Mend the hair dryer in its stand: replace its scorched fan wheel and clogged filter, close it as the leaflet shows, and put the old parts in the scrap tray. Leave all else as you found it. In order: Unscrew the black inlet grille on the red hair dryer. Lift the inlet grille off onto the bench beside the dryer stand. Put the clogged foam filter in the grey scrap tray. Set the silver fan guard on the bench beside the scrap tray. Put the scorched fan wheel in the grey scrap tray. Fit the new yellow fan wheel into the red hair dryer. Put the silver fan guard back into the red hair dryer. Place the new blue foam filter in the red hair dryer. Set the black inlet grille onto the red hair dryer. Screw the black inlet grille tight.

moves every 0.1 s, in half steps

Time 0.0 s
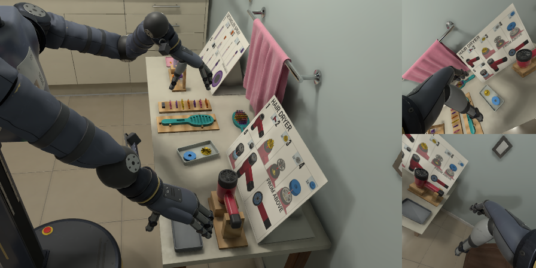C539 R501651360500600500599500514096t515488623i521606624m504606625r487607622l472604602e425545340 L503643487500600500401500486096t515512623i521394624m504394625r487393622l472396602e443640540

hold
hold
Ri501500500r500489501l500498501
Ri502500500m501500500r500458494l502476507
Rm502500500r502437467l506446496
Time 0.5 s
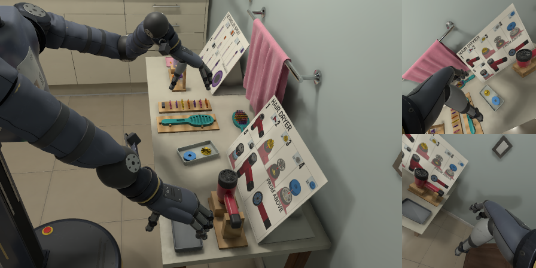C539 R501651360500600500599500514096t515488623i523605624m505606625r487575619l473587608e425545340 L503643487500600500401500486096t515512623i521394624m504394625r487393622l472396602e443640540

Rr503451448l507440468
Ri501500500l505464455
Rl501490466
Rl500501485
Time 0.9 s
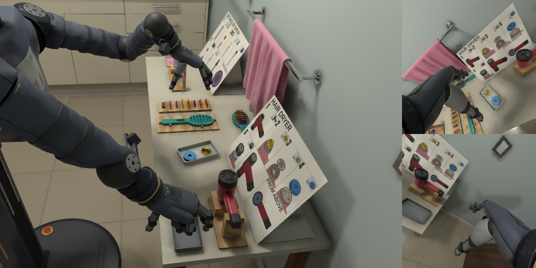C539 R501651360500600500599500514096t515488623i524605624m506606625r490539571l479538564e425545340 L503643487500600500401500486096t515512623i521394624m504394625r487393622l472396602e443640540

Rr500501495
Rl500501497 B503500506
B511500521
L502502502 B519501539
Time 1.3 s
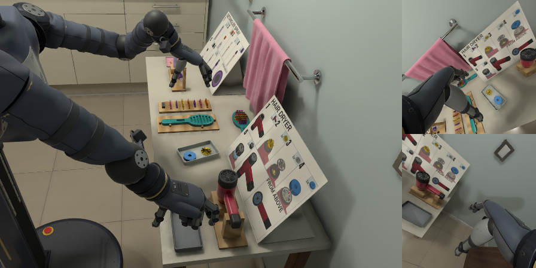C539 R507651365500600500598499518096t515488623i524605624m506606625r490540566l478539560e429545342 L503643493500600500402500482096t515512623i521394624m504394625r487393622l472396602e442640543

R508502506 B524501550
R509502509 L507506509 B524501548
B520501538
B511500521
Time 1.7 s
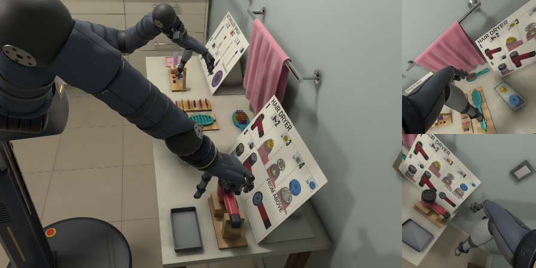C539 R526652386499600500595501530096t515488623i524605624m506606625r490540566l478539559e453545354 L506644512499600500405499470096t515512623i521394624m504394625r487393622l472396602e437640554

R489496492
L492494490
hold
hold
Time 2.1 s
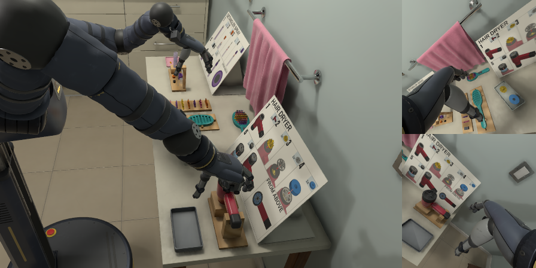C539 R525651386500600500595500531096t515488623i524605624m506606625r490540566l478539559e454545354 L505643512500600500405500469096t515512623i521394624m504394625r487393622l472396602e437640554

hold
R502500502
hold
hold
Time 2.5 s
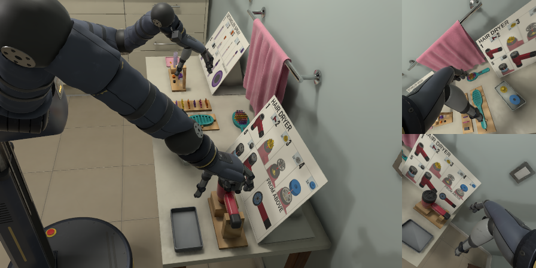C539 R526651387500600500595500531096t515488623i524605624m506606625r490540566l478539559e454545354 L505643512500600500405500469096t515512623i521394624m504394625r487393622l472396602e437640554

hold
hold
hold
R501500496
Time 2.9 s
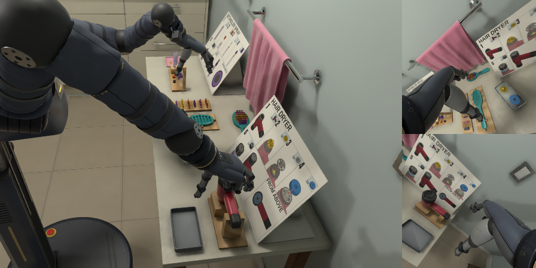C539 R526651387500600500595500531096t515488623i524605624m506606625r490540566l478539559e454545354 L505644512500600500405500469096t515512623i521394624m504394625r487393622l472396602e437640554

R502500490500502498500
R503500484498504498500
R504500480499504496500e488520463
R506500477499506496500e484530452
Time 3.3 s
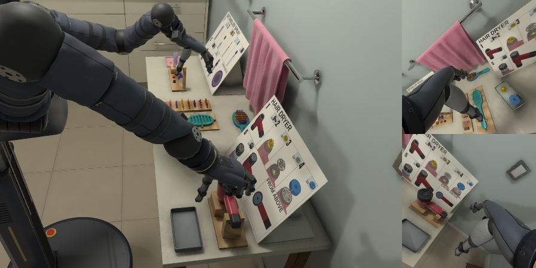C539 R527651383502600499596498528096t515488623i524605624m506606625r490540566l478539559e452547349 L505643512500600500405500469096t515512623i521394624m504394625r487393622l472396602e437640554

R505504474499508496500e483536448
R505506470499508496500e481542446
R507508471499508496500e480550442
R507510471499508496500e480560442
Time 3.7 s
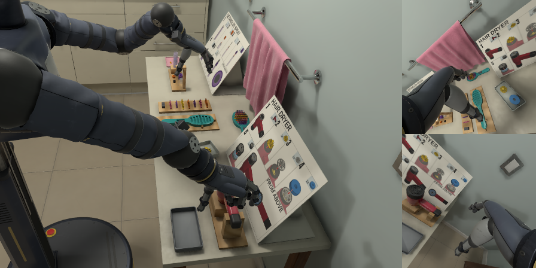C539 R528652377505600499597496523096t515488623i524605624m506606625r490540566l478539559e448557337 L505644512500600500405500469096t515512623i521394624m504394625r487393622l472396602e437640554

R507514475499508496500e480570442
R508518479501508496500e484580442
R507522485501508496500e487588447
R508526491498508498500e492598454
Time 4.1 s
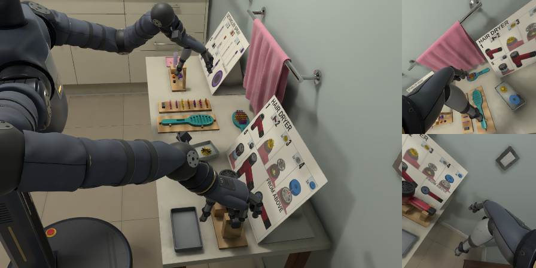C539 R530657372508600498598492516096t515488623i524605624m506606625r490540566l478539559e445574325 L505643512500600500405500469096t515512623i521394624m504394625r487393622l472396602e437640554

R508528499500508498500e497606463
R510526510500508498500e501610472
R511526520500506500500e509614483
R511526530500504502500
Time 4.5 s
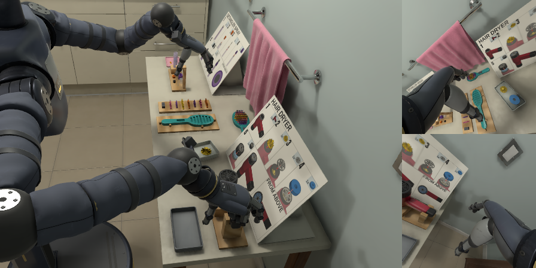C539 R532663375508600498599492511096t515488623i524605624m506606625r490540566l478539559e445598319 L505644512500600500405500469096t515512623i521394624m504394625r487393622l472396602e437640554

R511524539502502502500e523616508
R510520547502500502500e527606519
R510514557502498502500
R509510565501498504500
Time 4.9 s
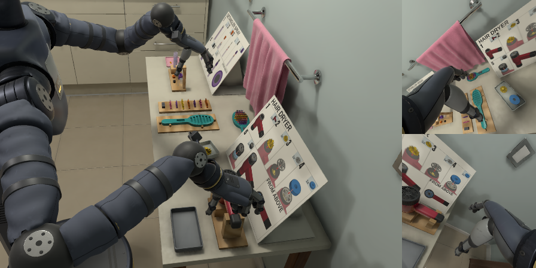C539 R534667386506600500599494511096t515488623i524605624m506606625r490540566l478539559e451622323 L505644512500600500405500469096t515512623i521394624m504394625r487393622l472396602e437640554

R508502569501498504500e542590550
R506498570500496502500e543580557
R503494572500494502500e542568560
R499488571501494504500e541558562
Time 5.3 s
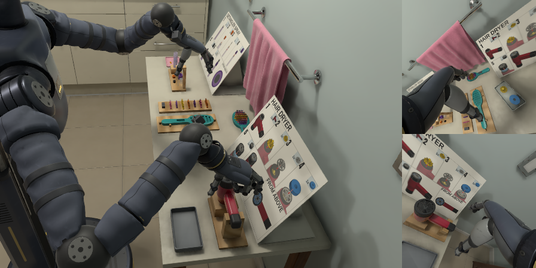C539 R535666402503600500599497515096t515488623i524605624m506606625r490540566l478539559e461640335 L505643512500600500405500469096t515512623i521394624m504394625r487393622l472396602e437640554

R498484567501494504500e539548564
R497484562500494502500e536540561
R496482556500494502500e532532557
R495482550500494502500e529524552
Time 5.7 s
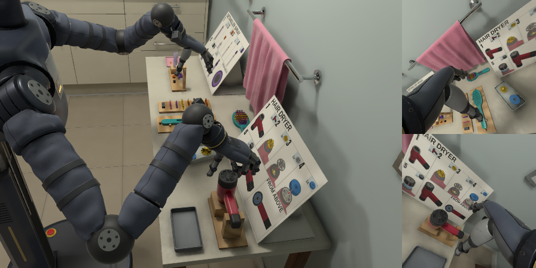C539 R535662415501600501598499519096t515488623i524605624m506606625r490540566l478539559e469649348 L505644512500600500405500469096t515512623i521394624m504394625r487393622l472396602e437640554

R494482544500494502500e524518545
R494486535e518512538
R495490526500496500500e513508529
R497492516e509506518
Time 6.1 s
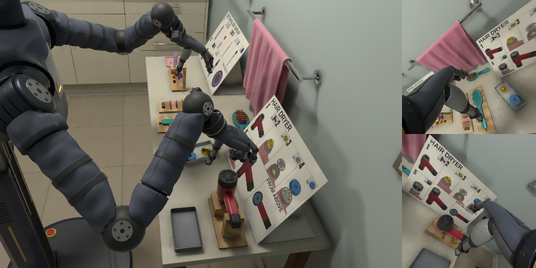C539 R534660422500600500598500522096t515488623i524605624m506606625r490540566l478539559e473652357 L505643512500600500405500469096t515512623i521394624m504394625r487393622l472396602e437640554

R499496508e504502511
R500498502
hold
R498500500
hold
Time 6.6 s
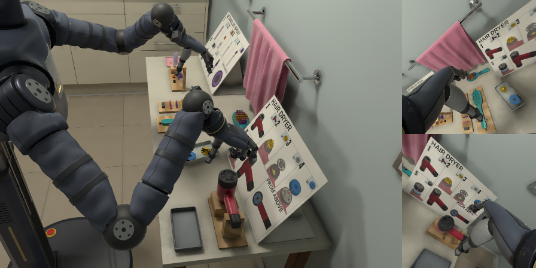C539 R533659423500600500597500522096t515488623i524605624m506606625r490540566l478539559e473652358 L505644512500600500405500469096t515512623i521394624m504394625r487393622l472396602e437640554

R501506504500502500500t500506501i500492501m500493500 L493502505496498497500
R502520511500510500500t500512501m500488500 L474510520489494494500e461508534
R503532517500520500500t500508501i500493500m500489500 L455516533480490488500e429514556
R504536523498530500500t500505500i500495500m500495500 L441520544474488485500e404528558
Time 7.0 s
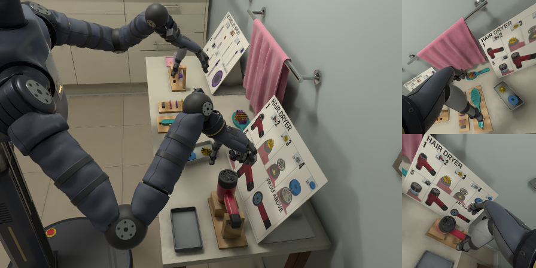C539 R534664425500600501599500515083t515498624i524597625m506595625r490540566l478539559e473655361 L500645516505600492406502465096t515512623i521394624m504394625r487393622l472396602e428642561

R504536525498534500500t500505501m500498500 L435524547470488484500
R504538523500536500500t500502500 L435526547468486484500
R505538519500534500500 L435526545471486482500
R507538520500528500500 L433526545471486482500e351522524
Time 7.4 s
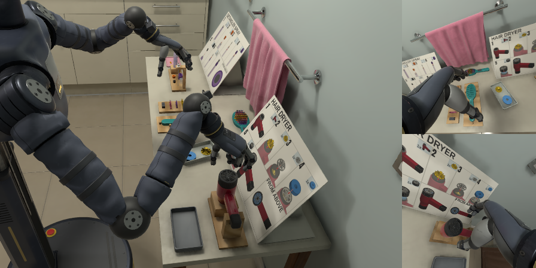C539 R535672430500600500599500488078t515501625i524594625m506594625r490540566l478539559e474660370 L486651525520594471411505455096t515512623i521394624m504394625r487393622l472396602e400649571

R505532517500520500500 L435526543470486484500e349510513
R501518508 L444524541474486485500
R500504502 L451522536478488488500
L452524530478490488500e385504475
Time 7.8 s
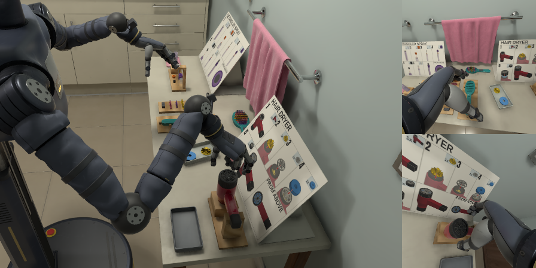C539 R535676432500600500598500480078t515500624i524594625m506593625r490540566l478539559e473662374 L474655534534583456417505445096t515512623i521394624m504394625r487393622l472396602e369649572

L452524530476490487500e392536446
L449526535476488487500e397542428
L442528540474488487500e395532420
L440528542474488485500e400520415
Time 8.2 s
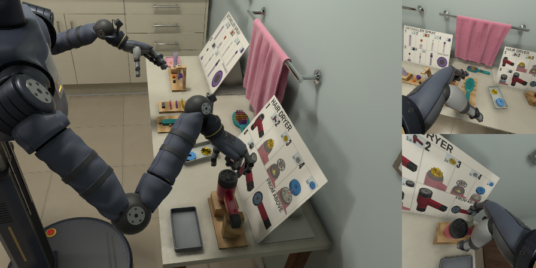C539 R536676432500600500598500480078t515500624i524594625m506593625r490540566l478539559e473662374 L465659539544572446421503439096t515512623i521394624m504394625r487393622l472396602e346656558

L444524539476488486500e416510424
L456520531481490491500e440502440
L477512516491494496500e469500468
Le492500490
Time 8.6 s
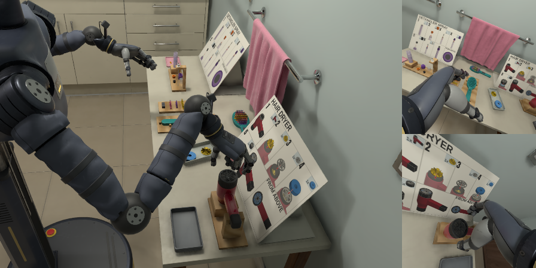C539 R535676432500600500598500480078t515500624i524594625m506593625r490540566l478539559e473661374 L454663547555558440426500432096t515512623i521394624m504394625r487393622l472396602e333657545

L502500500500500500500
hold
Re505494495
Re516474479 L498500498
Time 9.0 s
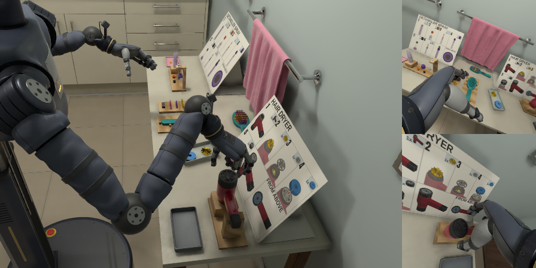C539 R536676432500600500598500480078t515500624i524594625m506593625r490540566l478539559e474661373 L454664547555558440427500432096t515512623i521394624m504394625r487393622l472396602e333657545

Re526454466
Re529444463
Re529442465
R500500500500500500500e526440470
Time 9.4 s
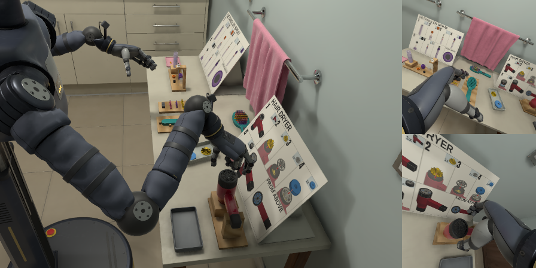C539 R536676432500600500598500480078t515500624i524594625m506593625r490540566l478539559e480650365 L454664547555558440427500432096t515512623i521394624m504394625r487393622l472396602e333657545

Re523440474
Re522440478
Re522440482
R500498500e519440485
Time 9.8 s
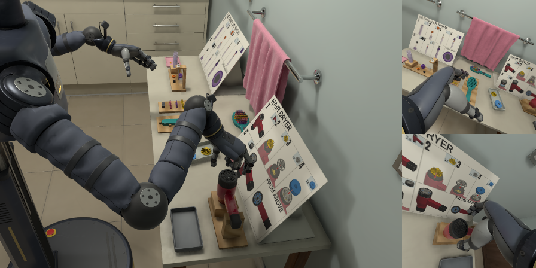C539 R536676432500600500598500480078t515500624i524594625m506593625r490540566l478539559e485637361 L454664547555558440427500432096t515512623i521394624m504394625r487393622l472396602e333657545

Re518440489
Re516440493
Re515440497
Re514440499
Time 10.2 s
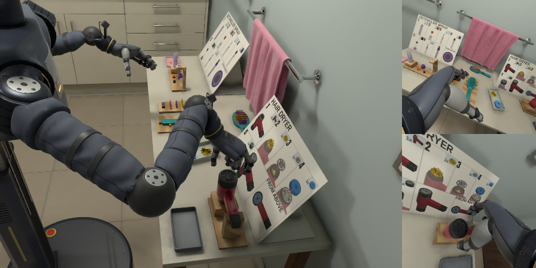C539 R536676432500600500598500480078t515500624i524594625m506593625r490540566l478539559e488623359 L454664547555558440427500432096t515512623i521394624m504394625r487393622l472396602e333657545

Re512442500
Re511440506
Re510440510
Re510440512
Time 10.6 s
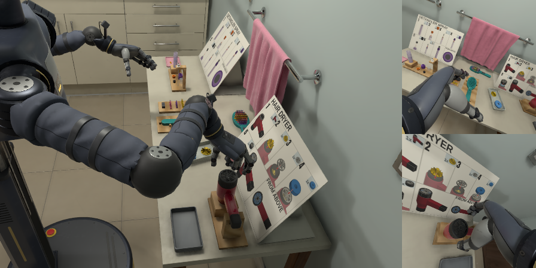C539 R536676432500600500598500480078t515500624i524594625m506593625r490540566l478539559e491610360 L454664547555558440427500432096t515512623i521394624m504394625r487393622l472396602e333657545

Re507440516 Le500502502
Re507438519
Re506438523
Re503438527
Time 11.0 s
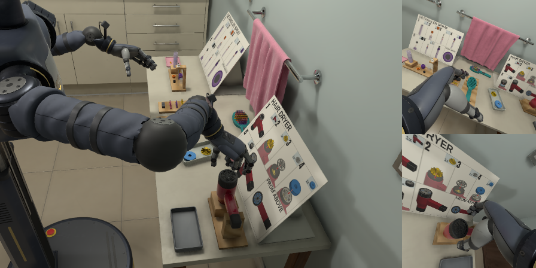C539 R536676432500600500598500480078t515500624i524594625m506593625r490540566l478539559e492597364 L454664547555558440427500432096t515512623i521394624m504394625r487393622l472396602e333657545

R500500498500504500500t500501500e503446529
R500502498500518500500t500506500i500497500m500497500r500500499e506478525
R502502500500530500500t500501500i500499500m501500500r499500500
R502508500500534500500t500506500i500496500m500496500r500500499l501500499
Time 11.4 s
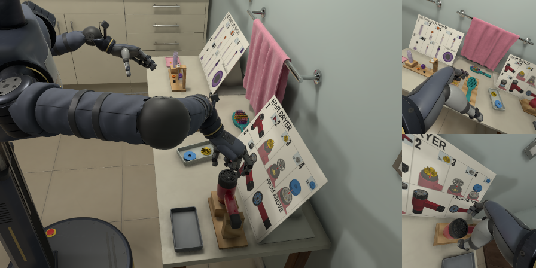C539 R536677432500600500595500468073t515503624i524592625m506592625r490540566l478539559e494591370 L454664547555558440427500432096t515512623i521394624m504394625r487393622l472396602e333657545

R502512500500534500500t500499500i500499500m500499500r500500501l501500500
R500522500500528500500
R500530500500520500500i500501500m500501500
R500538500500510502500 L500500500
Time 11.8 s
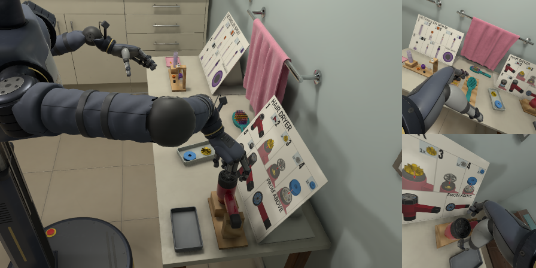C539 R536680432500600501586500450072t515503624i524591625m506591625r490540566l479539559e496595376 L454664547555558440427500432096t515512623i521394624m504394625r487393622l472396602e333657545

R502538500
R502532500e505512515
R500524500500510498500
R500512500500542498500
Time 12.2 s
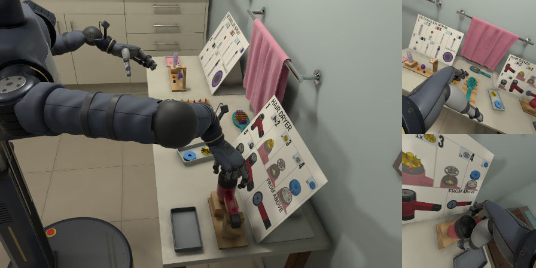C539 R536688432500600500583500445073t515503624i524591625m506591625r490540566l479539559e497598379 L454664547555558440427500432096t515512623i521394624m504394625r487393622l472396602e333656545

R500504500500576500500
R500500502500590500500e509524561
R500500502498590502500
R500498500500590502500
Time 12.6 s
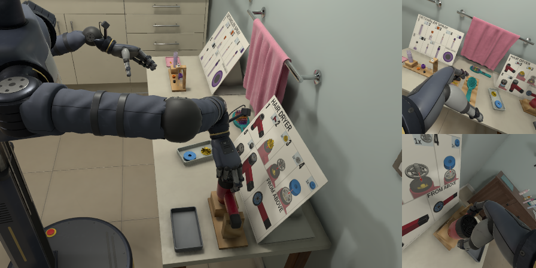C539 R536689432500600500535500406073t515503624i524591625m506591625r490540567l479539559e499604390 L454664547555558440427500432096t515512623i521394624m504394625r487393622l472396602e333657545

R498500500500592500500
R498500498500590500500e501530541
R500500500500580500500e498524532
R500500500500548500500e499516518
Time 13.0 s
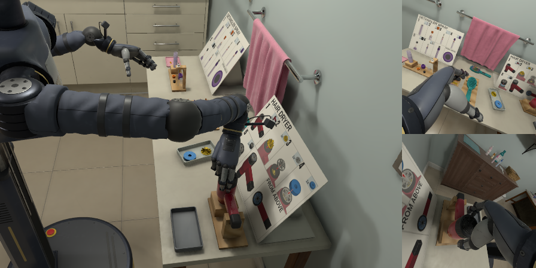C539 R536689432500600500469500405073t515503624i524591625m506591625r490540567l479539559e499611399 L454664547555558440427500432096t515512623i521394624m504394625r487393622l472396602e333658545

hold
hold
hold
R500500500500498500500t500505500i500495500m500495500
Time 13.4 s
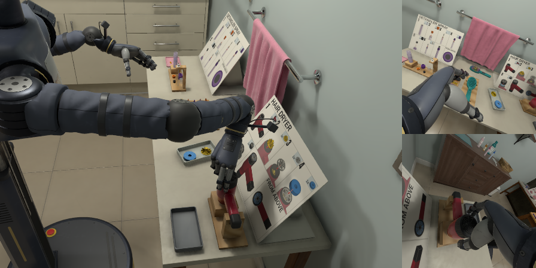C539 R536689432500600500463500407073t515503624i524591625m506591625r490540567l479539559e499612399 L454664547555558440427500432096t515512623i521394624m504394625r487393622l472396602e333657545

R500500500500496500500
R500500500500498500500t500505500i500495500m500495500
R500500500500502500500t500504500i500495500m500495500
Rt500504500i500495500m500495500
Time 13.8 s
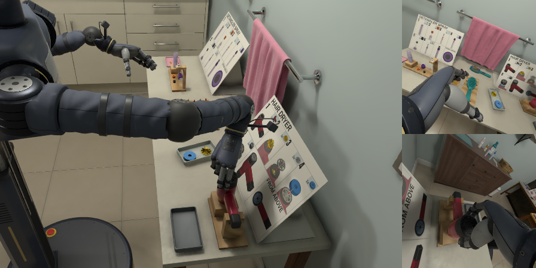C539 R536689432500600500464500407063t515508624i524585625m506586625r490540567l479539559e499612399 L454664547555558440427500432096t515512623i521394624m504394625r487393622l472396602e333657545

R500500500500498500500t500504500i500495500m500495500
R500500500500496500500t500504500i500495500m500495500
R500500500500494500500t500501500i500499500m500499500
R500500500500494500500t500514499i500494500m500494499r500500498l500500499
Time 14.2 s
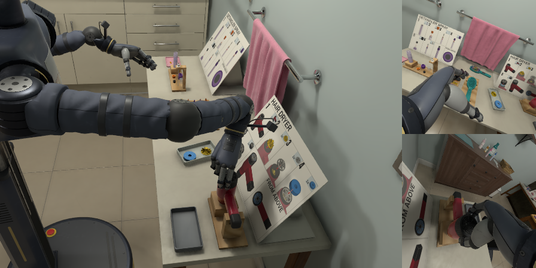C539 R536689432500600500465500406055t515510624i524581625m506581626r490540567l479539559e499612399 L454664547555558440427500432096t515512623i521394624m504394625r487393622l472396602e333657545

R500500500500496500500t501528495i499487498m500488497r500500497l500500497
R500500500500494500500t502536491i498482497m500483495r500500497
R500500498500490500500m500483495r500500497l501500497
R500500498500484500500t501536491i498480497m500481495r500500497
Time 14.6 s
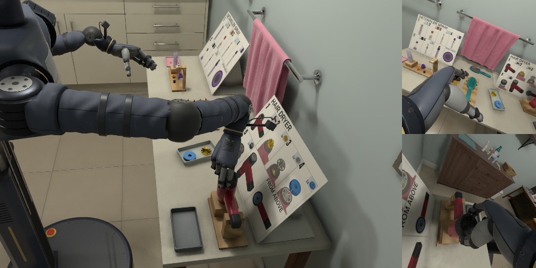C539 R536689432500600500470500404052t517513624i523580625m506580625r490540563l479539556e499611399 L454664547555558440427500432096t515512623i521394624m504394625r487393622l472396602e333657545

R500500500500478500500r500500497l501501498
R502500500500468500500t499536490r500500497l500500498
R502500500500454500500
R502500498500430500500t497536490r500501497l500500498e501470472
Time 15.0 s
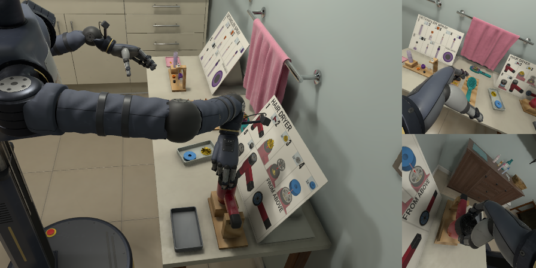C539 R536689432500600500494500400052t518513624i523580626m505580625r490540560l479540554e499609396 L454664547555558440427500432096t515512623i521394624m504394625r487393622l472396602e333657545

R500500498500408500500e499462459
R500500500500400500500e496464446
R500500500500400500500i499481496r500501499l500501499e493468440
R498500500500400500500e489470435
